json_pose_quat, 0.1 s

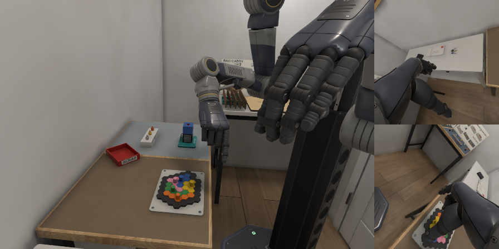R 340 -80 130, 0 0 -100, 32 95 0, 72, tips 15 -12 123, 15 106 123, 7 43 74, -10 40 66, -22 39 60. L 462 203 348, 0 0 -100, -100 0 0, 96, tips 15 12 123, 21 -106 124, 4 -106 125, -13 -107 122, -28 -104 102. Base. Camera 718 345 443, -50 -77 -39, -85 53 3
{"right": {"position": [0.340, -0.080, 0.130], "rotation": [0.001, 0.162, 0.987, 0.002], "gripper": 0.072, "thumb": [0.015, -0.012, 0.123], "index": [0.015, 0.106, 0.123], "middle": [0.007, 0.043, 0.074], "ring": [-0.010, 0.040, 0.066], "little": [-0.022, 0.039, 0.060]}, "left": {"position": [0.462, 0.203, 0.348], "rotation": [0.001, 0.707, -0.707, -0.001], "gripper": 0.096, "thumb": [0.015, 0.012, 0.123], "index": [0.021, -0.106, 0.124], "middle": [0.004, -0.106, 0.125], "ring": [-0.013, -0.107, 0.122], "little": [-0.028, -0.104, 0.102]}, "base": [0.000, 0.000, 0.000]}

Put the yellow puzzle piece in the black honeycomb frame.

{"right": {"position": [0.325, -0.077, 0.143], "rotation": [0.001, 0.201, 0.980, 0.002], "thumb": [0.015, -0.013, 0.123], "index": [0.015, 0.105, 0.123], "little": [-0.021, 0.039, 0.060]}, "left": {"rotation": [0.000, 0.707, -0.707, 0.000]}}
